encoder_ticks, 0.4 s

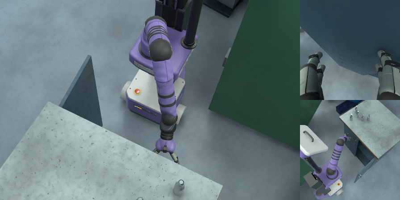R joints -27 48 10 109 -146 27 -117, 617 323 745, 69 24 -68, 34 -94 0, 126, tips 18 -74 147, 18 75 146, -18 74 147, -18 -74 147. Torso joints 430. Camera 1194 467 2508, -44 -18 -88, -44 89 4
1745,2591,2159,3286,386,2360,720,126,18,-74,147,18,75,146,-18,74,147,-18,-74,147,430

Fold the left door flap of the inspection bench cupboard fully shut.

1750,2599,2156,3266,381,2346,716,126,18,-74,147,18,74,147,-18,74,147,-18,-74,147,430
